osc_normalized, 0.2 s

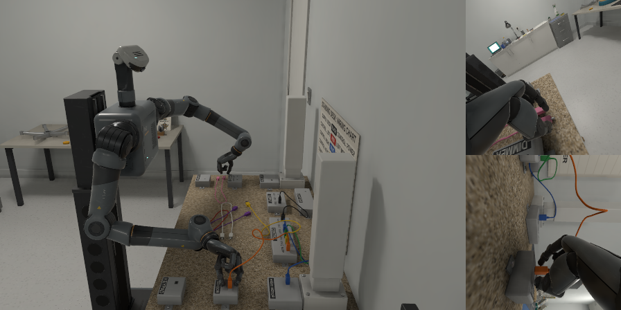R 455 -451 54, 3 -84 -55, 94 -16 29, 11, tips 16 28 123, 25 67 125, 6 45 70, -13 41 61. L 396 482 37, -2 13 -99, 99 12 0, 9, tips 17 -29 123, 25 -64 125, 6 -44 75, -13 -40 66. Base. Camera 497 -1399 808, -3 94 -34, 100 3 0

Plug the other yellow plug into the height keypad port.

[-0.007, 0.075, 0.024, 0.000, 0.000, 0.000, 0.77, 0.000, -0.008, 0.000, 0.000, 0.000, 0.000, 0.000, -0.002, 0.016, 0.001, -0.005, 0.022, 0.000, 0.000, 0.000, 0.000, 0.000, 0.000, 0.81, 0.000, 0.000, 0.000, 0.000, 0.000, 0.000, 0.000, 0.000, 0.000, 0.000, 0.000, 0.000, 0.000, 0.000, 0.000]
